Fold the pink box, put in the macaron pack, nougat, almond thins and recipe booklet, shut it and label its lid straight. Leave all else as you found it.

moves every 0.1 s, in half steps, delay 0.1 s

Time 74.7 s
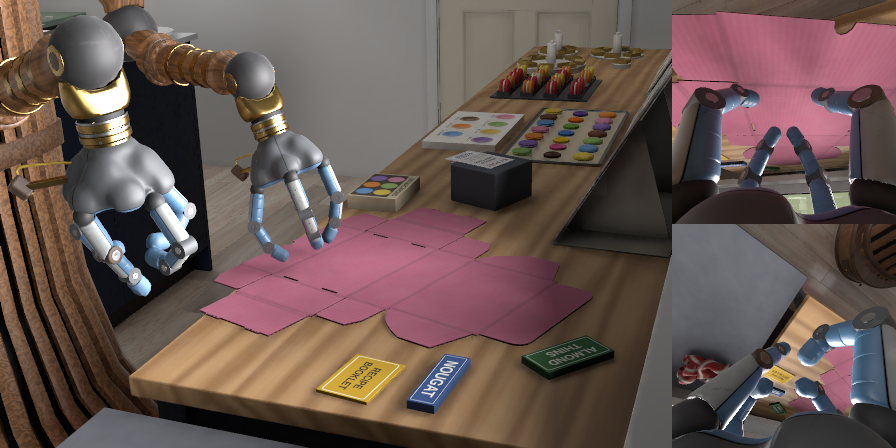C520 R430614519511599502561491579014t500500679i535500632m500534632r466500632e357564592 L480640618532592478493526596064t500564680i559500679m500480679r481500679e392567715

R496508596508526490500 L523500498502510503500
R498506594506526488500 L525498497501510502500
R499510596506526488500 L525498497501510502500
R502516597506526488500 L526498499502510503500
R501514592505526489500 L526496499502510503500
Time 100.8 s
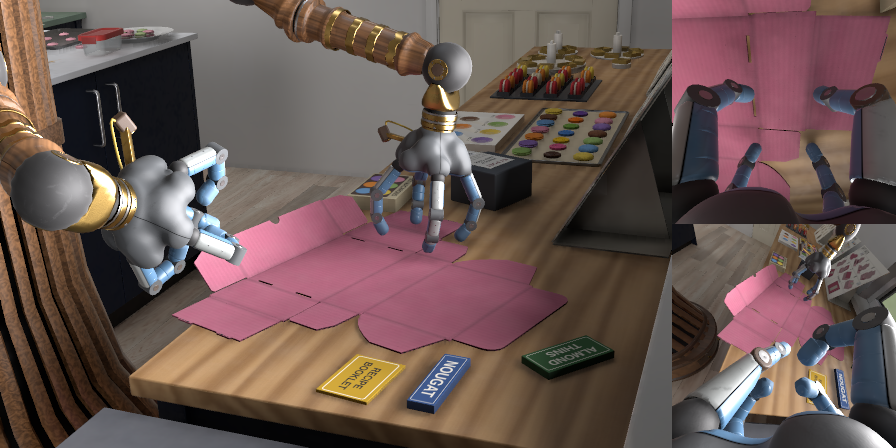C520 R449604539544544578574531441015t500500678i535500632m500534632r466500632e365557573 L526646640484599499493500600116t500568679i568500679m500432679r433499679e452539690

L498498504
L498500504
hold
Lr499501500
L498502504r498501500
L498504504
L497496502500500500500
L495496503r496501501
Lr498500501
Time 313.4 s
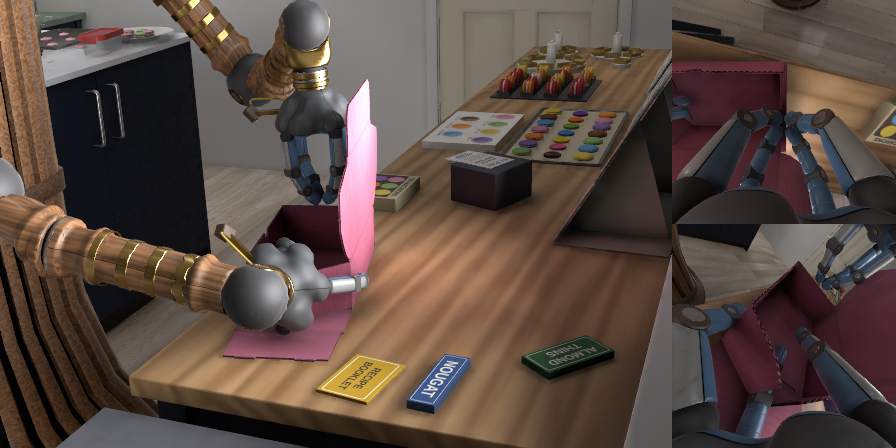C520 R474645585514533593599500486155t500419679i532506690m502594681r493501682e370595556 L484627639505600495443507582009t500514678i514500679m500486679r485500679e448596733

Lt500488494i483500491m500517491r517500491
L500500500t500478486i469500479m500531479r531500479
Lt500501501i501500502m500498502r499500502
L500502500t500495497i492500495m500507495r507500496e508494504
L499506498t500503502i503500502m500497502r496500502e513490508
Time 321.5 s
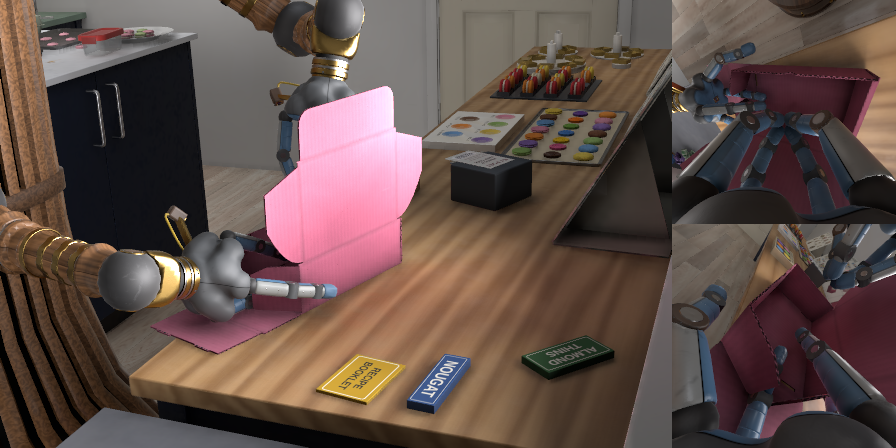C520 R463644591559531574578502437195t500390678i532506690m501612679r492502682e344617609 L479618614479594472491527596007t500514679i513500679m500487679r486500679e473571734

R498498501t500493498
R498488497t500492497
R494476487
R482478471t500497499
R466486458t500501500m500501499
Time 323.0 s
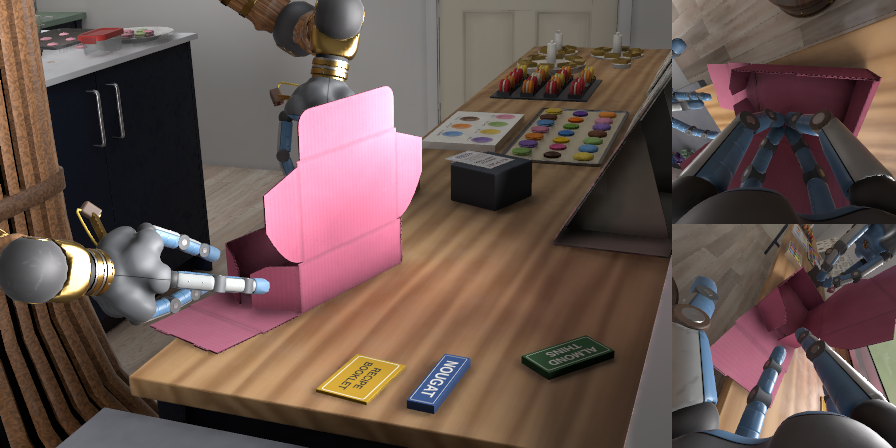C520 R439632563557538573581490442195t500379675i532506690m500614677r490501683e340616598 L479618614479594472491527596007t500514679i513500679m500487679r486500679e473571734

R481480479475486493500
R479480480475486493500
R483482483474486491500
R484482484473488492500
R486482488473488492500
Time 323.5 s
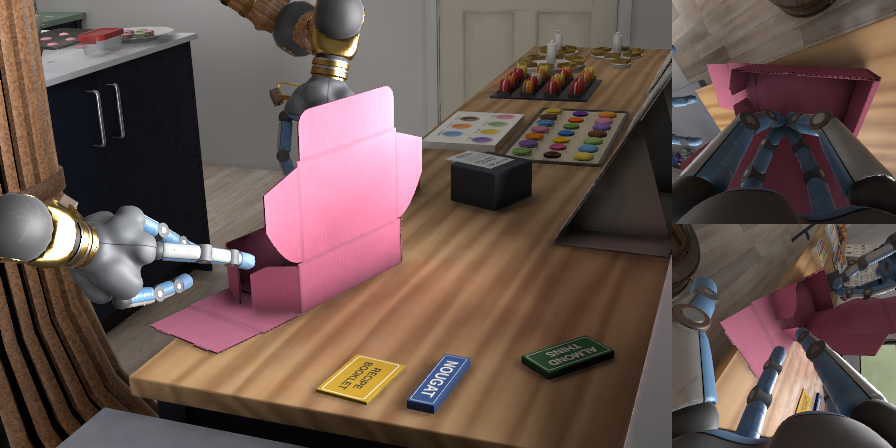C520 R434627557551552568586470459195t500379675i532506690m500614677r490501683e338615592 L479618614479594472491527596007t500514679i513500679m500487679r486500679e473571734

R488482489474486491500
R489486491474486491500
R490488492474488491500
R492490496475488493500e491498491
R494490499478488493500
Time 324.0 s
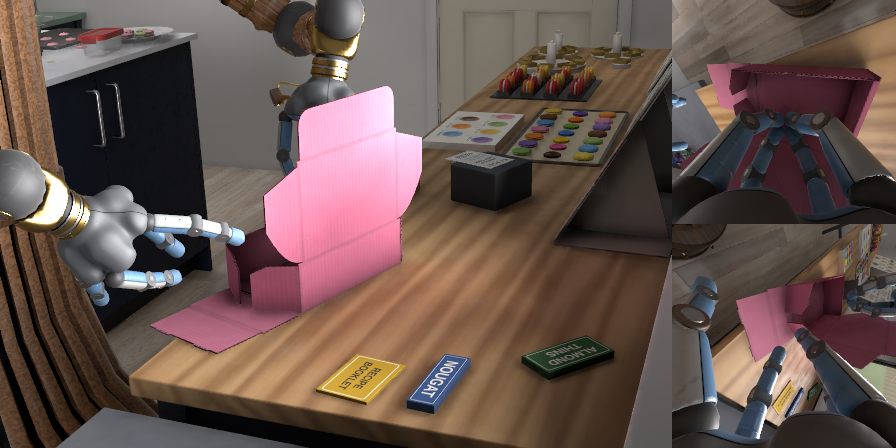C520 R431624554548565559587455479195t500379675i532506690m500614677r490501683e337615590 L479618614479594472491527596007t500514679i513500679m500487679r486500679e473571734

R497492500482492495500
R500496503488494496500
R500496503493496497500
hold
hold
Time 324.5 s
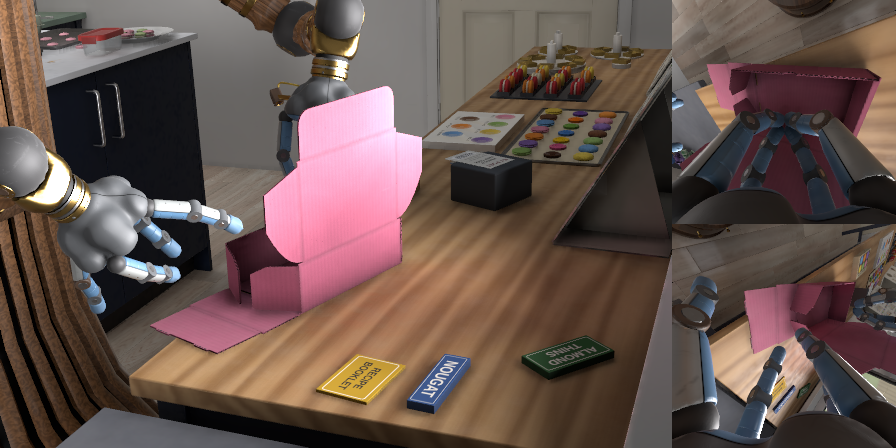C520 R431623553547570554586450491195t500379675i532506690m500614677r490501683e337614590 L479618614479594472491527596007t500514679i513500679m500487679r486500679e473571734

hold
hold
hold
R497498502
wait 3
Rt500501501i504500501r494500502
Rt500503501i524498502m500499500r470500507
Rt500507503i551496498m500497501r435499506
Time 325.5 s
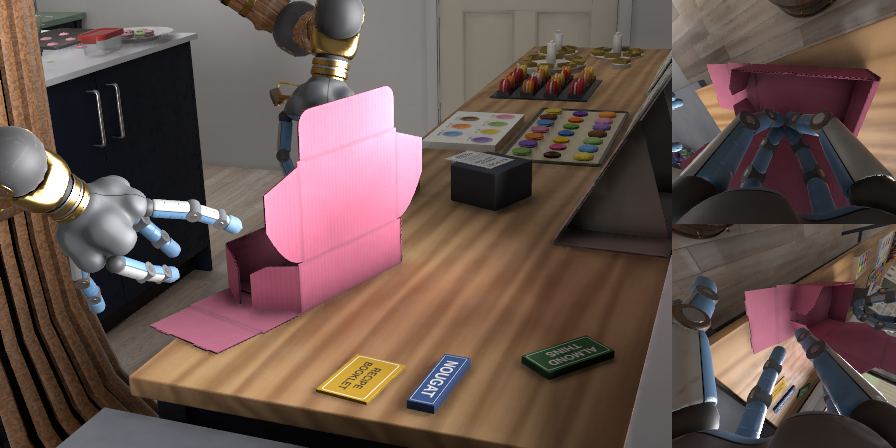C520 R430623553547570554586450491195t500379675i532506690m500614677r489501683e337614590 L479618614479594472491527596007t500514679i513500679m500487679r486500679e473571734

Rt500507503i561495493m500496502r415499496
Rt500507503i553496489r435499493
Ri537498488r455500488
hold
Ri509500496
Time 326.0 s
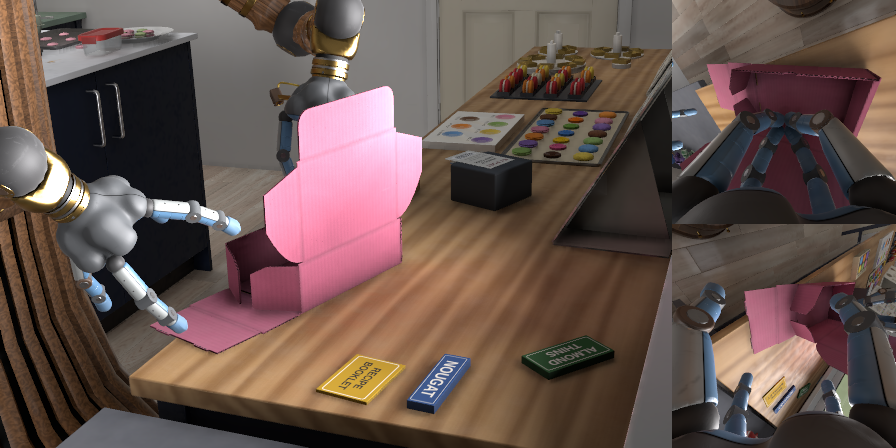C520 R430623553547570554586450491195t500389679i600500683m500610678r401500683e337614590 L479618614479594472491527596007t500514679i513500679m500487679r486500679e473571734

Rr496500498
Rt500501500i501500500
R500500503t500507500i495500500m500494500r505500500 L496498498t500505500i506500500m500495500r495500500
R502504503t500506500 L493498493t500510500i511500500m500489500r490500500
R502508503m500495500r505500500 L486498488498500501500t500515500i516500500m500484500r484500500
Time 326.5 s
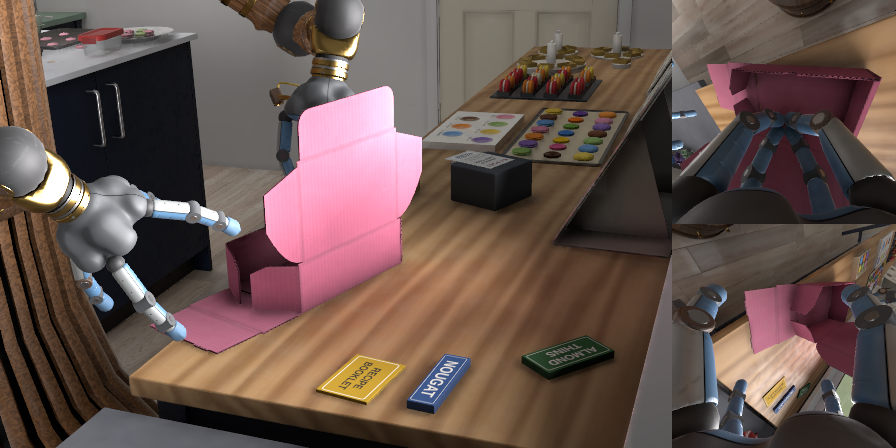C520 R430623553547570554586450491195t500392679i608500679m500609679r391500679e337614590 L479618614479594472491527596008t500514679i513500679m500487679r486500679e473571734

R503512505t500502500i496500500m500495500r505500500 L481496487t500517499i519500500m500481500r482500500
R506514505t500502500i496500500m500495500r505500500 L477496484498502501500t500518499i519500500m500481500r481500500
R506514505t500502500i496500500m500495500r505500500 L476496480t500515500i517500501m500483501r483500501
R506514505t500503500i496500500m500496500r504500500e497500502 L477498477497500502500e503498481
R506516505t500503500i496500500m500496500r504500500 L477500477i506500500r494500500
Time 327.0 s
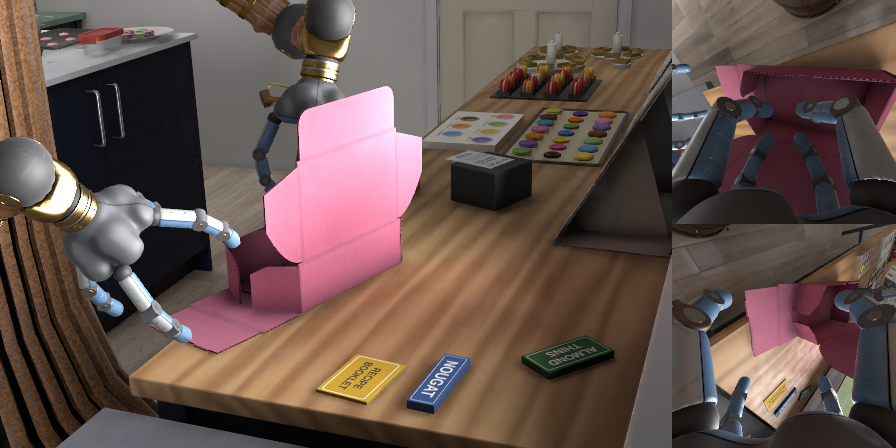C520 R432627554547570554586450491181t500398679i600500679m500599679r401500679e337615592 L474618609478593471492528596058t500539678i538500679m500462678r462500679e473572730

R506518505498502501500t500503500i496500500m500496500r504500500 L478498479498500501500
R507518507t500503500i496500500m500496500r504500500 L477498482497500502500
R507518507t500504500i496500500m500495500r504500500 L477498482
R507518507t500504500i496500500m500495500r504500500 L477496477498500501500
R509518506t500504500i496500500m500495500r504500500 L478496476500500503500
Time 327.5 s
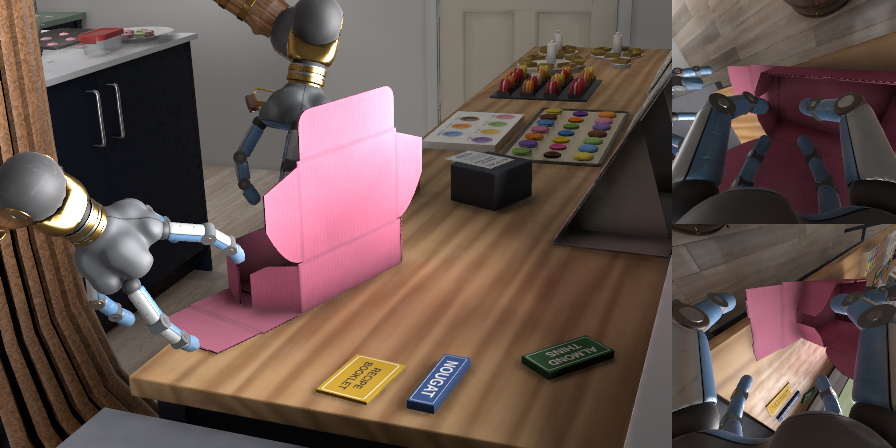C520 R434632555547570553586450490170t500403679i594500679m500593679r407500679e338615594 L468618602476592469491530595068t500543679i544500679m500456679r456500679e472573726

R508516504t500503499i496500500m500495500r504500500 L478498476498500504500
R508516504t500503499i496500500m500495500r504500500 L478500476
R506518505t500503500i496500500m500495500r505500500 L480502478
R506518505t500504500i496500500m500495500r505500500 L480502478497502500500
R506516505t500504500i496500500m500495500r505500500 L481504479
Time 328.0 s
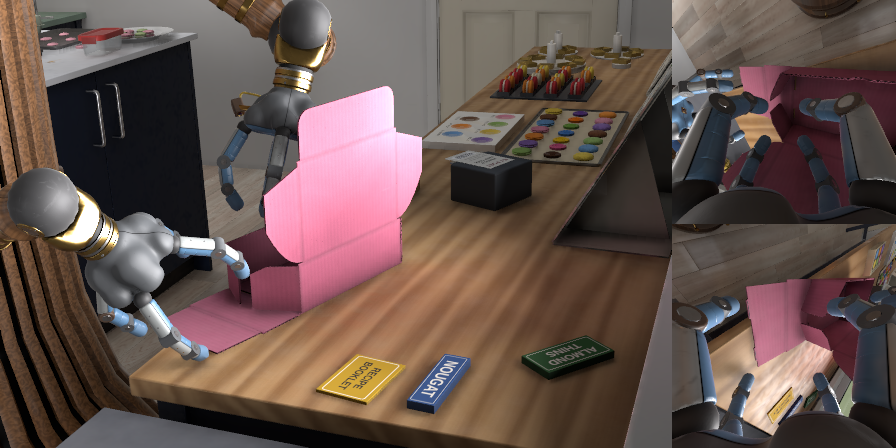C520 R437638556547570553586450490157t500409679i588500679m500586679r412500679e339615596 L462618595474591468491530595068t500543679i544500679m500456679r456500679e472573719

R507516507t500504500i495500500m500495500r505499500 L480506478498500501500
R507520507500500500500t500504500i495500500m500495500r505498500 L481508477e500500478
R509522509t500504500i495500500m500495500r506497501 L484510477
R510522508t500505500i495500500m500495500r506495501 L485510479
R509520509t500505500i495500500m500495500r505494501 L487508482498500501500
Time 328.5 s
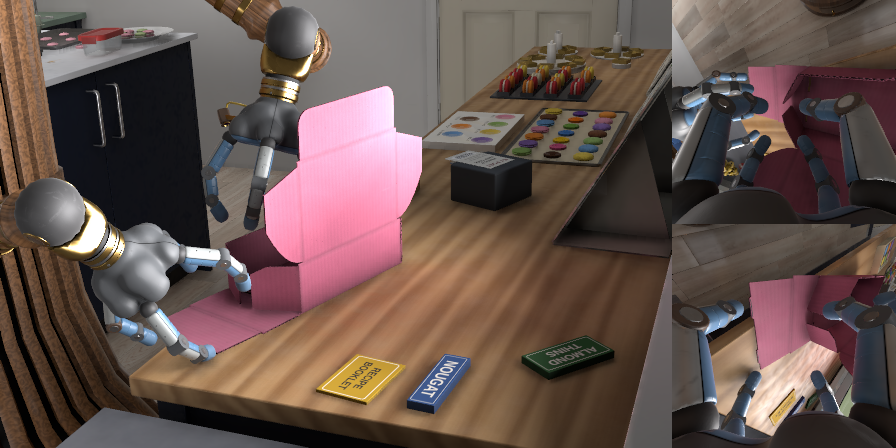C520 R439642556548571551586449491143t500415679i582500679m500578679r428506678e340616598 L457620588474591468491531595068t500543679i544500679m500456679r456500679e471574713

R507518510t500505500i495500500m500495500r505493502 L488506486
R506516513t500505500i495500500m500495500r504493502 L493504493
Rt500505500i495500500m500495500r503492502
R501508512t500505500i495500500m500495500r502492502 L498498501
Rt500505500i495500500m500495500r502492502
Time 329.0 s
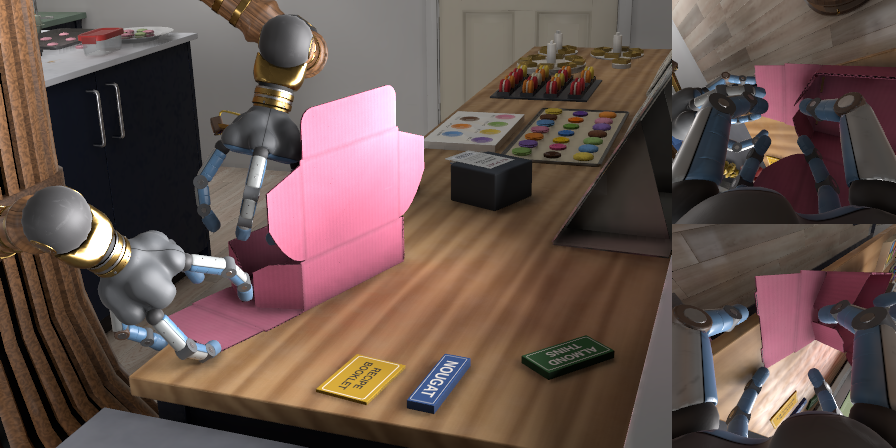C520 R440644556548572551585449491129t500423679i575500679m500571679r444508677e340616598 L455622585473591467491531595068t500543679i544500679m500456679r456500679e470575710

Rt500505500i495500500m500495500r502492502
Rt500505500i495500500m500495500r502492502
Rt500505500i495500500m500495500r502493502
Rt500505500i495500500m500495500r502493502
Rt500505500i495500500m500495500r502494502
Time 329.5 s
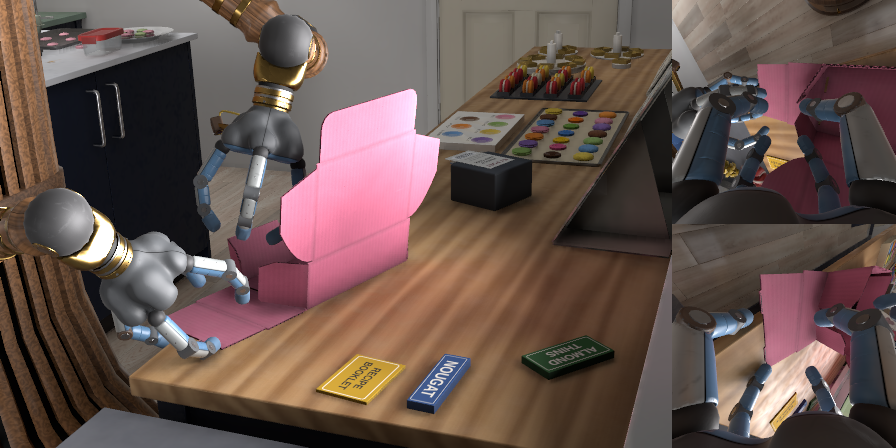C520 R441645557548571552586449491114t500431679i568500679m500564679r452506677e340616598 L455622584473591467491532594068t500543679i544500679m500456679r456500679e470575710

Rt500505500i495500500m500495500r502494501
Rt500505500i495500500m500495500r503495501
Rt500505500i495500500m500495500r503495501
Rt500505500i495500500m500495500r502496501
Rt500499500i495500500m500495500r503496501
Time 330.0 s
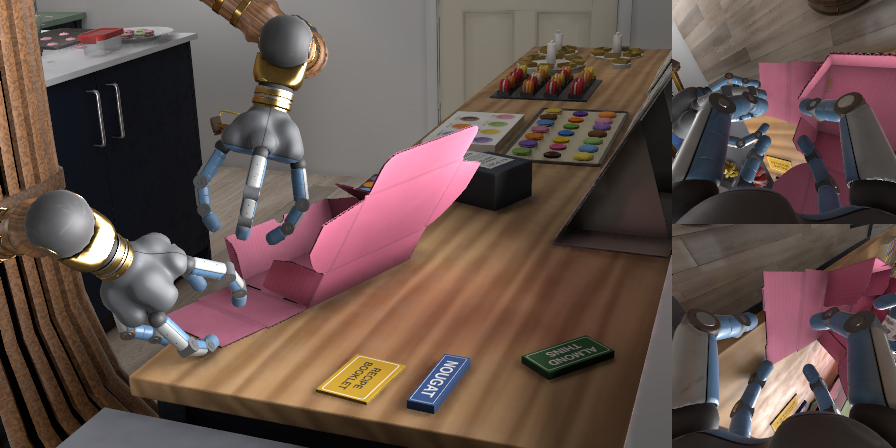C520 R441645557547571552586450491100t500438679i561500679m500557679r459504678e340616598 L455622584473591467491532594068t500543679i544500679m500456679r456500679e470575710

R500502503t500499500i495500500m500495500r503497501
R500504503i495500500m500495500r503497501
Ri495500500m500495500r503497501
R500502503i495500500m500495500r503497501
R500504503i495500500m500495500r503497501
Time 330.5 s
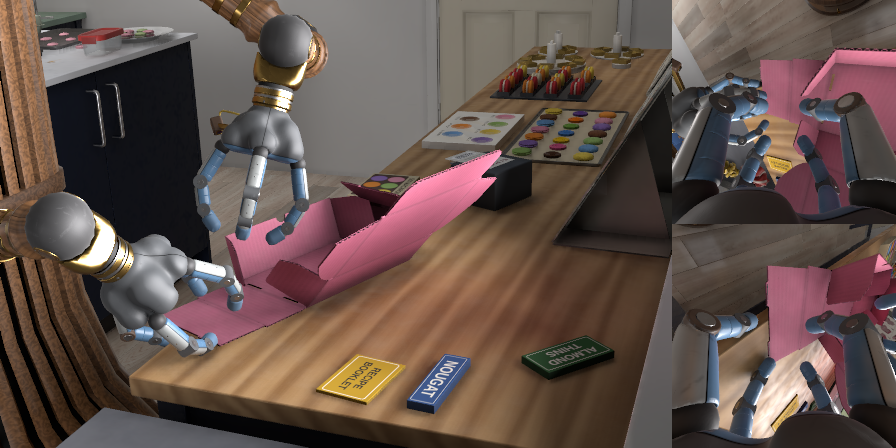C520 R440646557547571553586450490093t500437679i553500679m500550679r465503678e340616597 L455622584473591467491532594068t500543679i544500679m500456679r456500679e470575710

Ri495500500m500495500r503497501
R499502506i495500500m500495500r503497501
R499502506i495500500m500495500r503498501
R500504503i495500500m500495500r503498501
Ri495500500m500495500r498498501
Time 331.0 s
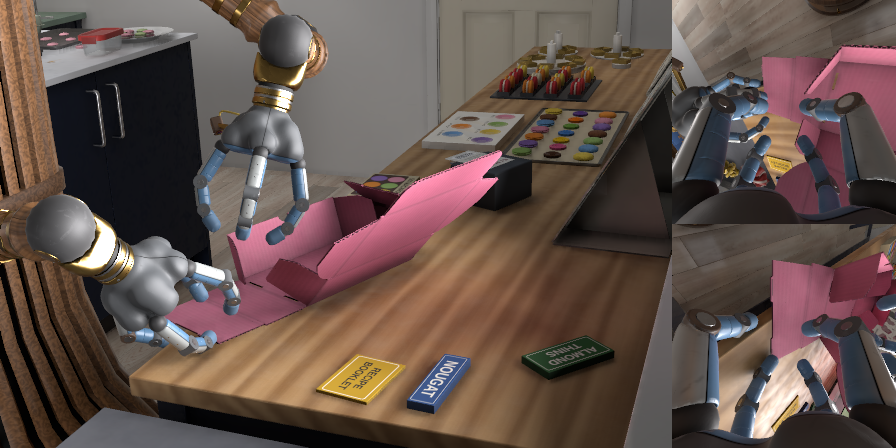C520 R440646557547571553586450490086t500437679i546500679m500543679r473502678e340616598 L455622584473591467491532594068t500543679i544500679m500456679r456500679e470575710

Ri495500500m500495500 L500498503
Ri495500500m500495500
Ri495500500m500495500
Ri495500500m500495500
Ri495500500m500495500 Lt500498500i499500500m500502500r501500500
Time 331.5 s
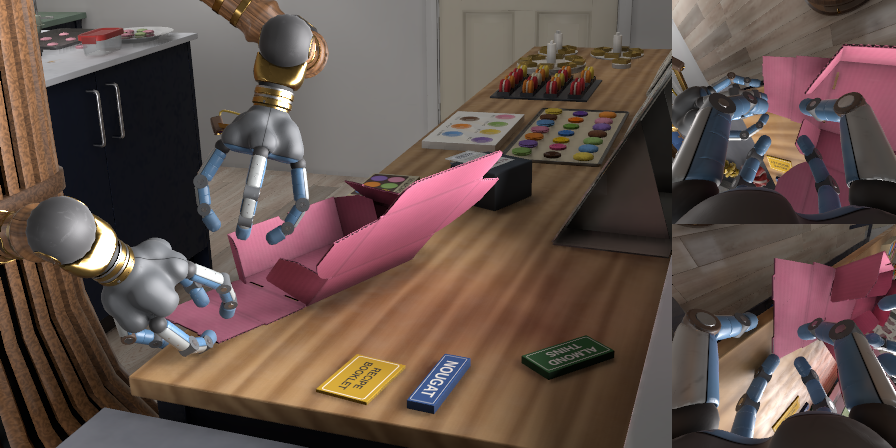C520 R441647557547571553586450490079t500437679i539500679m500536679r475502678e340616598 L455622585473591467491532594068t500543679i544500679m500456679r456500679e470575710

R497490502i494500500m500495500 L503496508t500493500i494500500m500507500r506500500
R491476501i494500500m500495500 L509494516500500497500t500488500i488500500m500513500r511500500
R487458499i494500500m500495500 L516494526502502496500t500488500i488500500m500513500r512500500
R486446498i494500500m500495500 L519492533502502496500t500487500i488500500m500513500r512500500
R488452496504504502500i494500500m500494500 L520492539502502496500t500487500i488500500m500514499r512500500e511488526
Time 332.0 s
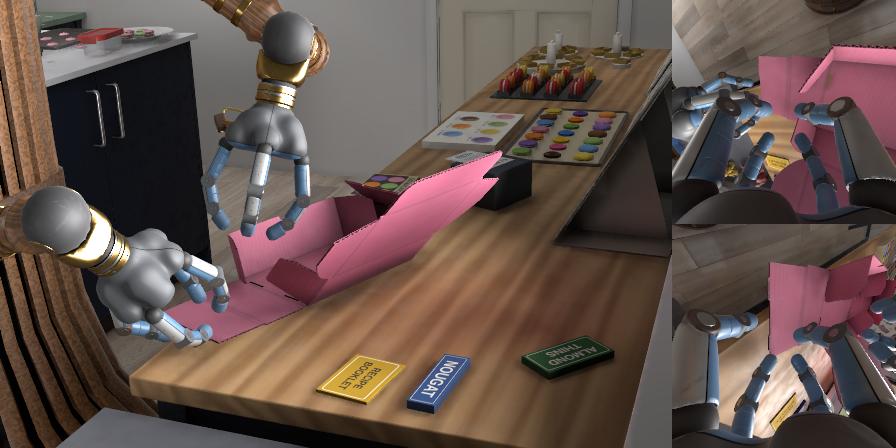C520 R439642557547571553586450490071t500438679i531500679m500529679r471500679e340616597 L457621587474591468492531595046t500532679i535500679m500467680r465500679e470574713

R492468499512506506500i494500500m500494500 L525494543504504495500t500487500i488500500m500514499r512500500
R497482500517508510500i494500500m500494500 L528494544505504494500i487500500m500513500r513500500
R500486500520510511500i494500500m500494500 L527498542505504494500t500494500i492500500m500506500r511500500
R500486500522512511500i494500500m500494500 L528500539504504495500i494500499m500504499r506500499
R498486501521514512500i494500499m500494499 L529498538504502495500t500497499i496500498m500504498r503500498
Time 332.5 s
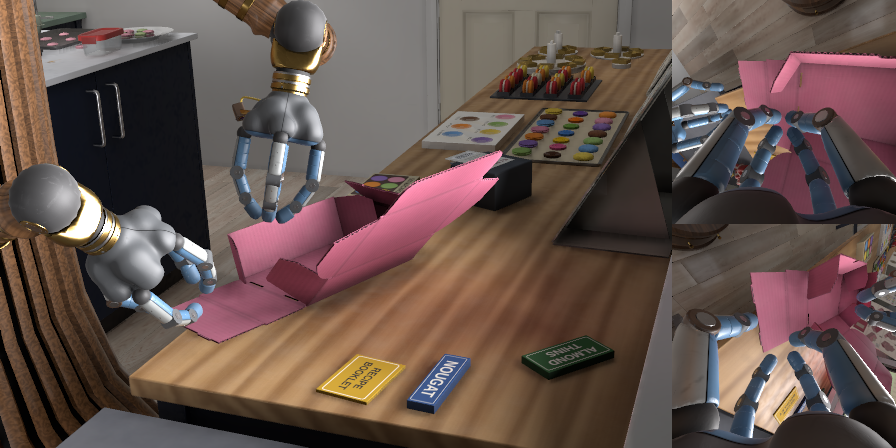C520 R438634556546568557588458479063t500438679i523500680m500520679r471500679e338615591 L465620599478593472496528596012t500516679i518500680m500484680r482500680e473572721

R500488503520512511500i493500499m500494499 L530498540505502494500t500499500i497500500m500501500r502500500
R501490504520512511500i494500500m500494500 L530498540505502494500i498500500
R501490502521512512500i495500500m500495500 L533504540504502495500e510486525
R500490503521512512500i494500500m500495500 L532512539507500495500r501500500
R500492503520512511500i494500499m500494499 L534520538507498495500
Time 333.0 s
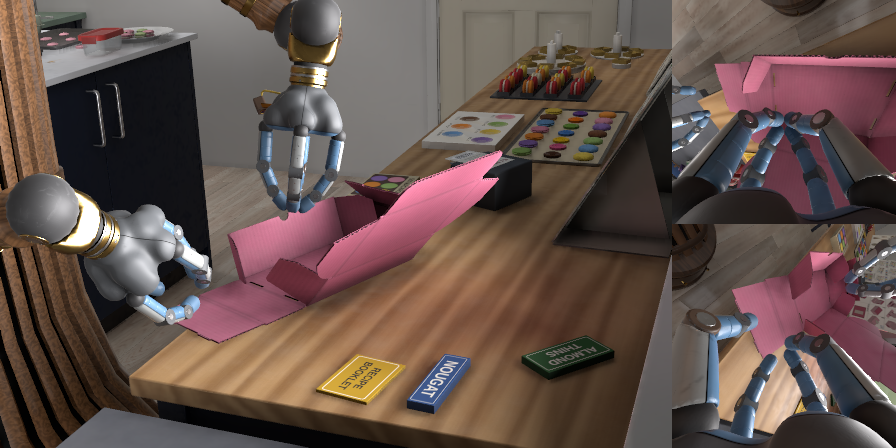C520 R438631556546561565589475461055t500438679i514500679m500512680r471500679e338614586 L474621609483595475500525597009t500514679i514500679m500486679r486500679e474570729

R502494503520512511500i493500499m500494499 L531526534505500494500
R502494503521512512500t500503499i495500497m501495497r504500498 L530530533505500494500
R502494503520512511500t500517496i478501485m501478485r522500489 L529530528505500494500
R503494505520514511500t500503500i496502499m502497499r503500500 L523530523504500495500
R505494507521512512500t500503501i498503501r500500503 L514532517504500495500
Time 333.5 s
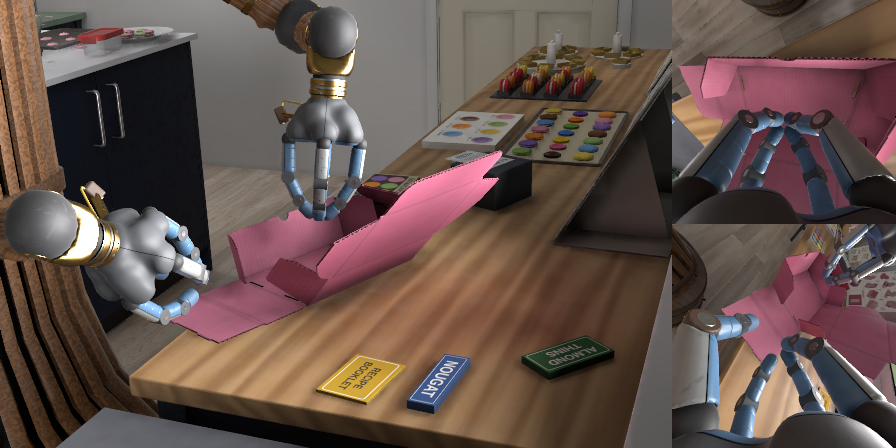C520 R439629557547553570585494448044t500443678i508497678m497506678r477500676e338613584 L483628618488597480500520598009t500514679i514500679m500486679r486500679e474570734

R505496507521512512500t500501502r497500504 L505534511
R505498504520512511500t500504500r502500501 L502540506503500498500e495506496
R506496505520512511500t500505500r505500500 L502544503
R507498507517512510500t500505500r505500500 L500544500
R507498507515510507500r505500500 L498538501500498497500
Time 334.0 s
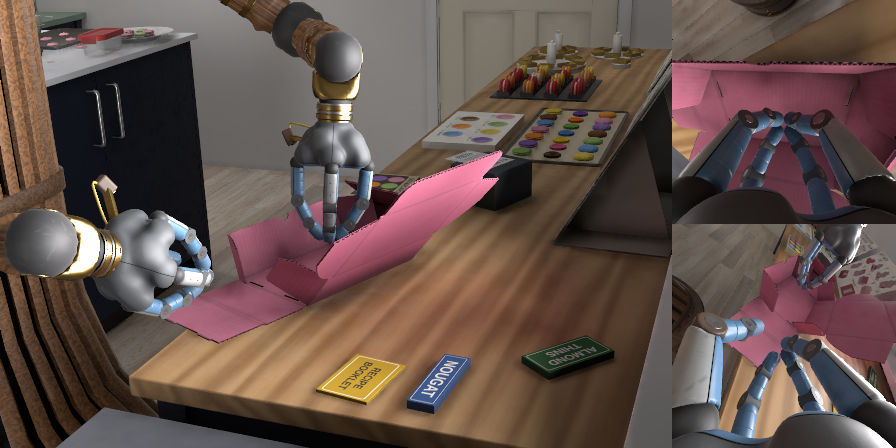C520 R441628558550545574578515439040t500449679i509498680m497509680r479500679e339613584 L486639621490598483501517599009t500514679i514500679m500486679r486500679e472572735

R505496507512506506500t500505500r506500500 L500530503
R502498503507504503500t500505500r506500499 L501516502
Rt500505500r506500499 L501504502500500500500
R498498501500500500500t500505500r507500499
Rt500505500r507500499
